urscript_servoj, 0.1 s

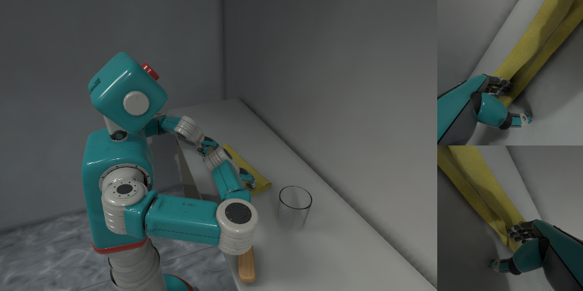R joints 92 34 -87 121 47 -83 77, 370 -26 14, 1 0 -100, 98 20 0, 45, tips 10 4 82, 14 58 83, 2 58 83, -8 58 80, -18 60 72. L joints 55 58 -46 141 40 -101 73, 332 158 14, 0 0 -100, -98 -19 0, 45, tips 10 -3 82, 14 -58 83, 3 -59 83, -9 -59 80, -18 -60 72. Torso joints 194. Camera 136 -535 546, 26 79 -56, 94 -33 -3
servoj([1.6066, 0.5929, -1.5110, 2.1143, 0.8249, -1.4554, 1.3385]) # right
rq_move(76) # right
set_thumb([0.010, 0.004, 0.082]) # right
set_index([0.014, 0.058, 0.083]) # right
set_middle([0.002, 0.058, 0.083]) # right
set_ring([-0.008, 0.058, 0.080]) # right
set_little([-0.018, 0.060, 0.072]) # right
servoj([0.9659, 1.0139, -0.8115, 2.4545, 0.7059, -1.7598, 1.2732]) # left
rq_move(73) # left
set_thumb([0.010, -0.003, 0.082]) # left
set_index([0.014, -0.058, 0.083]) # left
set_middle([0.003, -0.059, 0.083]) # left
set_ring([-0.009, -0.059, 0.080]) # left
set_little([-0.018, -0.060, 0.072]) # left
set_torso([0.194])

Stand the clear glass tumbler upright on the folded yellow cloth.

servoj([1.6046, 0.5956, -1.5117, 2.1200, 0.8236, -1.4568, 1.3411]) # right
rq_move(75) # right
servoj([0.9657, 1.0143, -0.8111, 2.4563, 0.7066, -1.7608, 1.2740]) # left
rq_move(72) # left
